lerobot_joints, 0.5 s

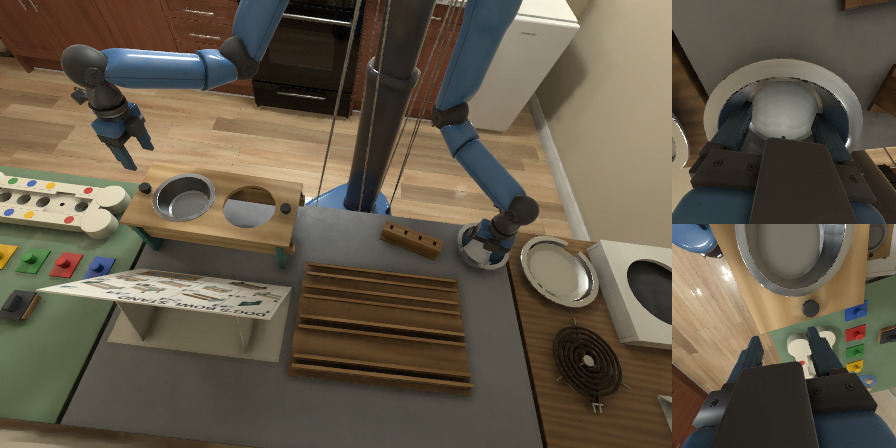R joints 24 31 81 2 -109 -126, 576 -430 229, 6 0 -100, 97 22 6, 64. L joints 54 -4 91 0 -87 -54, 272 479 17, 0 -1 -100, 1 -100 1, 85. Torso joints 845. Base. Camera 867 209 833, -49 -16 -86, -44 90 8
{"right_j1.pos": 24.0, "right_j2.pos": 31.3, "right_j3.pos": 80.6, "right_j4.pos": 1.7, "right_j5.pos": -108.9, "right_j6.pos": -126.4, "right_grip.pos": 68, "left_j1.pos": 54.0, "left_j2.pos": -3.9, "left_j3.pos": 91.0, "left_j4.pos": 0.2, "left_j5.pos": -87.3, "left_j6.pos": -53.7, "left_grip.pos": 90, "t1.pos": 844.5, "forward.pos": 0.0, "left.pos": 0.0, "turn_left.pos": 0.0}

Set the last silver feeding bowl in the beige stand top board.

{"right_j1.pos": 24.1, "right_j2.pos": 31.3, "right_j3.pos": 80.5, "right_j4.pos": 1.7, "right_j5.pos": -108.9, "right_j6.pos": -126.4, "right_grip.pos": 68, "left_j1.pos": 52.9, "left_j2.pos": -4.8, "left_j3.pos": 96.6, "left_j4.pos": 0.2, "left_j5.pos": -92.0, "left_j6.pos": -52.5, "left_grip.pos": 100, "t1.pos": 844.6, "forward.pos": 0.1, "left.pos": 0.2, "turn_left.pos": 0.0}
